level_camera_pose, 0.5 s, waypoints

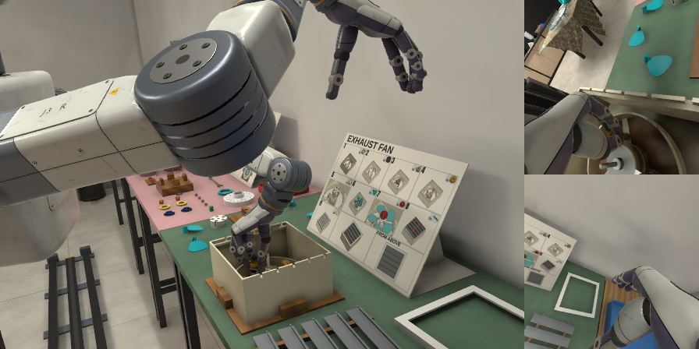R 154 86 678, 0 100 0, 98 0 17, 96, tips 15 -12 123, 21 106 124, 4 106 125, -13 107 122, -28 104 102. L -56 481 922, 2 99 -11, 95 -6 -30, 4, tips 19 -37 124, 23 -49 124, 6 -64 125, -10 -43 57, -22 -41 52. Base. Camera 1346, -2 29 96, 100 8 0
R538522420500600500598500517096t500500500i500500500m500500500r500500500l500500500 L486620480502599489595494470004t500500500i500500500m500500500r500500500l500500500 B500500500

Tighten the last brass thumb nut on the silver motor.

R538522419500600500598500517096 L486620480502600492576504565025t496509500i500477501m500499500r500503508l500501504
